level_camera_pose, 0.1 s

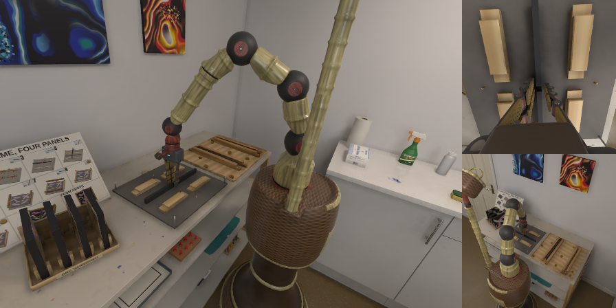R -215 612 882, 0 100 0, 86 0 -51, 22. Base. Camera 1515, 5 45 89, 99 -10 0
R446653471500600500586500449022 B500500500

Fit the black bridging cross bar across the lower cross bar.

R446651471
